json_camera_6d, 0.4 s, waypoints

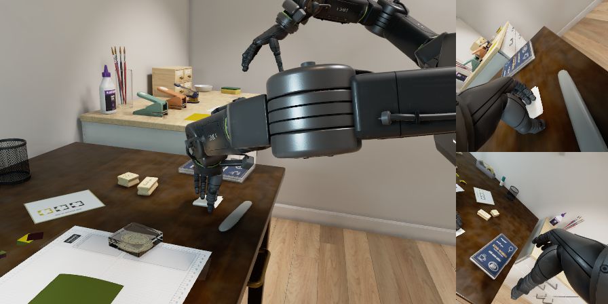R 94 -224 939, -4 96 29, -96 -11 25, 81, tips 13 -10 103, 18 89 104, 3 90 105, -11 90 102, -24 88 86. L -36 111 781, -10 95 29, -4 29 -96, 38, tips 12 -12 104, 18 -63 105, 3 -63 105, -11 -63 102, -24 -64 92. Camera 349, 4 -96 -29
{"right": {"position": [0.094, -0.224, 0.939], "rotation": [-0.268, 0.271, -0.924, -0.963, -0.111, 0.246], "gripper": 0.081, "thumb": [0.013, -0.010, 0.103], "index": [0.018, 0.089, 0.104], "middle": [0.003, 0.090, 0.105], "ring": [-0.011, 0.090, 0.102], "little": [-0.024, 0.088, 0.086]}, "left": {"position": [-0.036, 0.111, 0.781], "rotation": [0.995, 0.104, -0.006, -0.036, 0.291, -0.956], "gripper": 0.038, "thumb": [0.012, -0.012, 0.104], "index": [0.018, -0.063, 0.105], "middle": [0.003, -0.063, 0.105], "ring": [-0.011, -0.063, 0.102], "little": [-0.024, -0.064, 0.092]}}

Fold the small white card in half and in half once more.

{"right": {"position": [0.094, -0.224, 0.939], "rotation": [-0.268, 0.272, -0.924, -0.963, -0.112, 0.246], "gripper": 0.081, "thumb": [0.013, -0.010, 0.103], "index": [0.018, 0.089, 0.104], "middle": [0.003, 0.090, 0.105], "ring": [-0.011, 0.090, 0.102], "little": [-0.024, 0.088, 0.086]}, "left": {"position": [-0.036, 0.110, 0.780], "rotation": [0.995, 0.102, -0.008, -0.037, 0.288, -0.957], "gripper": 0.034, "thumb": [0.012, -0.015, 0.104], "index": [0.018, -0.063, 0.106], "middle": [0.004, -0.062, 0.105], "ring": [-0.011, -0.063, 0.102], "little": [-0.024, -0.064, 0.092]}}
